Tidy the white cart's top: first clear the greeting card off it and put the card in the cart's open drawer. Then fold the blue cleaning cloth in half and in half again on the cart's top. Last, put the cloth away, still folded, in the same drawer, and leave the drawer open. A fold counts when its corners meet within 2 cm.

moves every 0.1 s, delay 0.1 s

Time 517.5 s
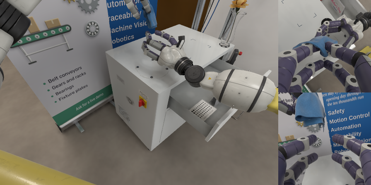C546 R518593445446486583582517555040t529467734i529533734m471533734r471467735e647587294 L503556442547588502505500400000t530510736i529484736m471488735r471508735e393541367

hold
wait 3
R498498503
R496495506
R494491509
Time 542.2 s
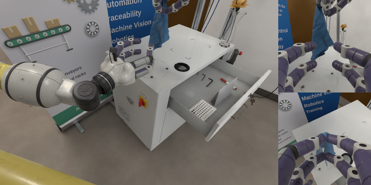C546 R528545429491571570599501512000t529493735i529517735m471511736r471492736e616484284 L506586402559490580581505442045t530536735i529465734m471465735r471535734e342573350

R496500502500509500500t500515493 L523500497503484496500e578508534
R496500502501509499500 L524500498504484497500e581501530
R495500502501509499500 L524499499504484497500e582503524
R496500502501508500500 L523499499503485497500e576504517
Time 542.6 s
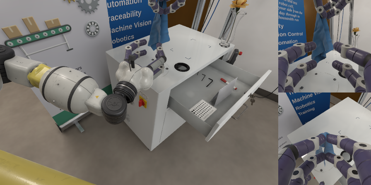C546 R527545430502571570600501497000t529493735i529517735m471511736r471492736e606481285 L514586401539483591592504461045t530536735i529465734m471465735r471535734e373576364

R497500501501507500500 L520499499502487497500e566503511
R498500501501505500500 L517499498501489497500e554502507
R497500502501504499500 L512500499500492498500e541500503
L508500499500495499500e527495502
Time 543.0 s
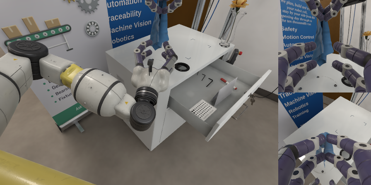C546 R526545430509571570599501487000t529493735i529517735m471511736r471492736e599480285 L521585401521478595598501479045t530536735i529465734m471465735r471535734e399577369

L504499500500497500500e516495501
L503500500500499500500e507500500
Le502500500
hold
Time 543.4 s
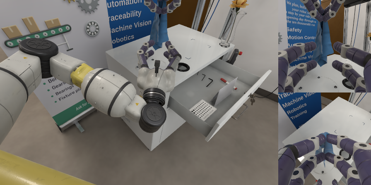C546 R525545431511570570599500485000t529493735i529517735m471511736r471492736e596480285 L523585401515477596599500484045t530536735i529465734m471465735r471535734e406576369

R500500500500501500500
hold
hold
hold
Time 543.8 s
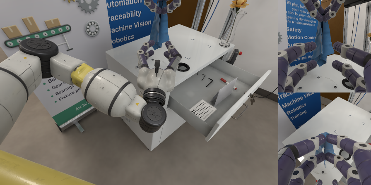C546 R525545431512570570599500484000t529493735i529517735m471511736r471492736e596480286 L523585401516477596599500484045t530536735i529465734m471465735r471535734e407576369

hold
hold
hold
hold
hold
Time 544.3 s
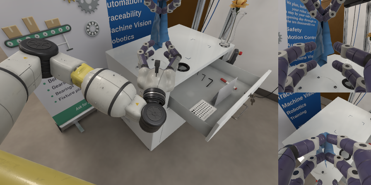C546 R525545431512570570599500484000t529493735i529517735m471511736r471492736e596480286 L523585401516477596599500484045t530536735i529465734m471465735r471535734e407576369

hold
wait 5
L498496506498503500500
L495492513496506501500
L491486521494509502500e455472498
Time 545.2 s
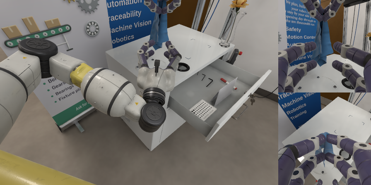C546 R525545431512570570599500484000t529493735i529517735m471511736r471492736e596480286 L523585402517478596598500483045t530536735i529465734m471465735r471535734e404575369

R499500500499500500500 L490483526493512502500e448453495
L493484526494511502500e454447493
Re498499498 L496488525495508502500e468453493
L502493523496505501500e484462495
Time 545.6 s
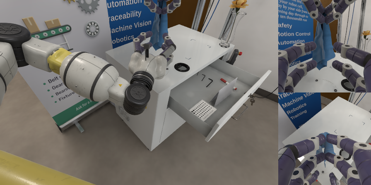C546 R525544431511571570599500484000t529493735i529517735m471511736r471492736e596480286 L520578412530486594595500470045t530536735i529465734m471465735r471535734e387558368

R500497501 L505491523e499465497
L506499516e504482499
L505500512e503491499
L502499508e499495500
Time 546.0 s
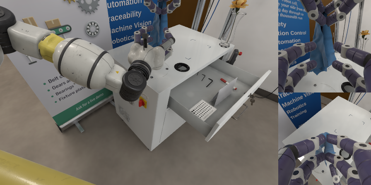C546 R525545431511571569599500484000t529493735i529517735m471511736r471492736e595480286 L522577421534488593594500465045t530536735i529465734m471465735r471535734e385547367

Le498500500
hold
hold
hold
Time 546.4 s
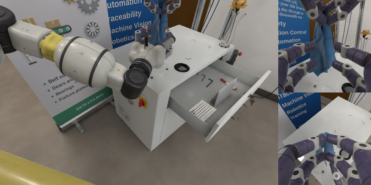C546 R525546431511571570599500484000t529493735i529517735m471511736r471492736e596480286 L523577422534489593594500466045t530536735i529465734m471465735r471535734e385547367

L500499500
hold
L500499500
hold
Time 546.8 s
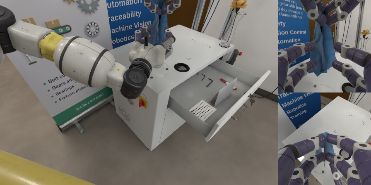C546 R525546431511571570599500484000t529493735i529517735m471511736r471492736e596480286 L523577422534489593594500465045t530536735i529465734m471465735r471535734e385547367

hold
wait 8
Lt500495500i500504500m500505500r500495500
hold
Lt500495500i500504500m500505500r500495500
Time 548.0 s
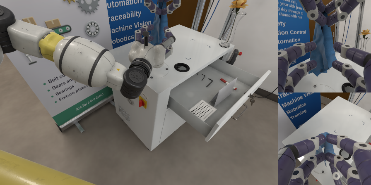C546 R525546431511571570599500484000t529493735i529517735m471511736r471492736e596480286 L523577422534489593594500465043t530534735i529466734m471466735r471534734e385547367

Lt500495500i500504500m500505500r500495500
Lt500495500i500504500m500505500r500495500
Lt500495500i500504500m500505500r500495500
Lt500495500i500504500m500505500r500495500
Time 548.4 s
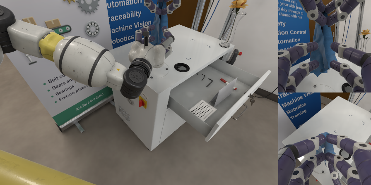C546 R525546431511571570599500484000t529493735i529517735m471511736r471492736e596480286 L523577422534489593594500465030t530527735i529471734m471473735r471527734e385547367

Lt500495500i500504500m500505500r500495500
Lt500495500i500504500m500505500r500495500
Lt500495500i500504500m500505500r500495500
Lt500495500i500504500m500505500r500495500
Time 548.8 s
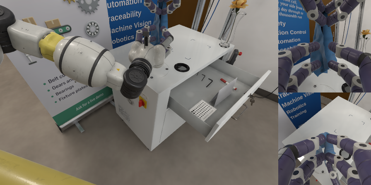C546 R525546431511571570599500484000t529493735i529517735m471511736r471492736e596480286 L523577422534489593594500465019t530520735i529476734m471479735r471521734e385547367

Lt500495500i500504500m500506500r500495500
Lt500495500i500504500m500506500r500495500
Lt500495500i500504500m500506500r500495500
Lt500495500i500504500m500506500r500495500
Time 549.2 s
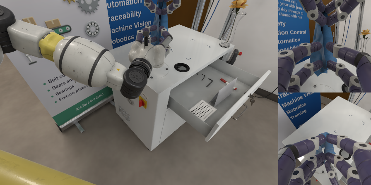C546 R525546431511571570599500484000t529493735i529517735m471511736r471492736e596480286 L523577422534489593594500465008t530514735i529480734m471485735r471515735e385547367

Lt500495500i500504500m500506500r500495500
Lt500495500i500504500m500507499r500494500
Lt500496500i500505500r500493499
Li500505500m500504498r500497498
